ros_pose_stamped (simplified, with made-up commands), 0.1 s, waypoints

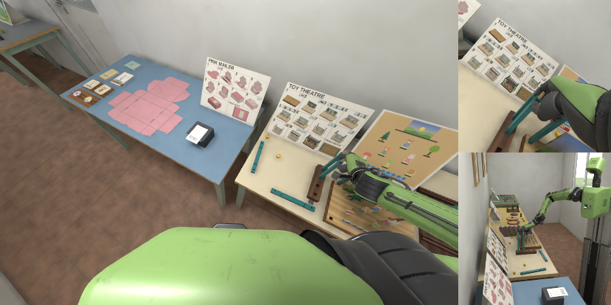R 402 -451 987, 19 -10 -98, 87 -45 22, 14, tips 20 62 114, 22 83 126, 4 98 125, -9 33 67. Base. Camera 118 1 1574, 51 2 -86, 3 -100 0
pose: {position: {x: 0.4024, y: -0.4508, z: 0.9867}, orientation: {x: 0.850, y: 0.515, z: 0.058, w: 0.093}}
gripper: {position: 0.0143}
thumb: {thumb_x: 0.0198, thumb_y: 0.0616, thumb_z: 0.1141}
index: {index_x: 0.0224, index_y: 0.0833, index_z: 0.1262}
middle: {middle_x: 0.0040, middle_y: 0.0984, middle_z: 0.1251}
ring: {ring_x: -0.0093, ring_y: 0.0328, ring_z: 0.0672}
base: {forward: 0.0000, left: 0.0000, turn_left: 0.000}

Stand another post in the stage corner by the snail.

pose: {position: {x: 0.4021, y: -0.4508, z: 0.9984}, orientation: {x: 0.847, y: 0.520, z: 0.054, w: 0.095}}
gripper: {position: 0.0002}
thumb: {thumb_x: 0.0223, thumb_y: 0.0746, thumb_z: 0.1037}
index: {index_x: 0.0215, index_y: 0.0713, index_z: 0.1256}
middle: {middle_x: 0.0041, middle_y: 0.0990, middle_z: 0.1255}
ring: {ring_x: -0.0092, ring_y: 0.0329, ring_z: 0.0672}
base: {forward: -0.0001, left: 0.0000, turn_left: 0.000}
